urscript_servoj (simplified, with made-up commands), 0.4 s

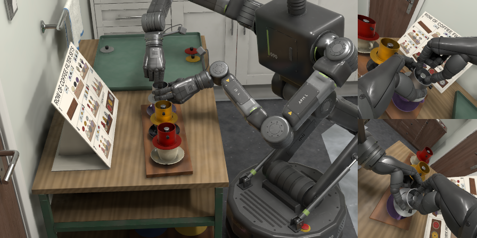R joints 130 57 -120 106 115 -46 -18, 504 -200 144, 0 -1 -100, 54 84 -1, 5, tips 14 32 124, 16 59 125, 7 44 65, -10 41 58, -21 40 52. L joints 60 1 -73 105 -10 -76 136, 504 -198 120, 40 -82 -41, -90 -43 0, 51, tips 16 -12 124, 25 -78 125, 6 -78 125, -10 -43 56, -22 -42 51. Torso joints 178. Base. Camera 1378 1207 1099, -47 -69 -56, -82 57 -2
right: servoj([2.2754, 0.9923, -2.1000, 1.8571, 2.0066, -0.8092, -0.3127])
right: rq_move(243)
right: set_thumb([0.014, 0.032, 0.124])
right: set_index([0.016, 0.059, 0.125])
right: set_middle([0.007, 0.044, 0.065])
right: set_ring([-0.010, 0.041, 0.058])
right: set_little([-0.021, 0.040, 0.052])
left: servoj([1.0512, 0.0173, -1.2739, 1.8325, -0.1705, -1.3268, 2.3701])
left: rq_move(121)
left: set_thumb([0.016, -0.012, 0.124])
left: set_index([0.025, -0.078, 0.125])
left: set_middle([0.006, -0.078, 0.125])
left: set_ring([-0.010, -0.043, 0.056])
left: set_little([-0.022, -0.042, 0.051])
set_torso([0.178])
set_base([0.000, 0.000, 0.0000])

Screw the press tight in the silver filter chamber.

right: servoj([2.3583, 0.9677, -2.1654, 2.0759, 1.3591, -0.8673, 0.8426])
right: rq_move(255)
right: set_thumb([0.017, 0.046, 0.120])
right: set_index([0.018, 0.046, 0.121])
right: set_middle([0.007, 0.045, 0.063])
right: set_ring([-0.010, 0.042, 0.056])
right: set_little([-0.022, 0.042, 0.051])
left: servoj([1.0470, 0.0176, -1.2772, 1.8265, -0.1745, -1.3219, 2.3739])
left: rq_move(160)
left: set_thumb([0.016, -0.042, 0.118])
left: set_index([0.023, -0.063, 0.123])
left: set_middle([0.006, -0.065, 0.122])
left: set_ring([-0.010, -0.044, 0.056])
set_torso([0.180])
set_base([0.000, 0.000, 0.0001])
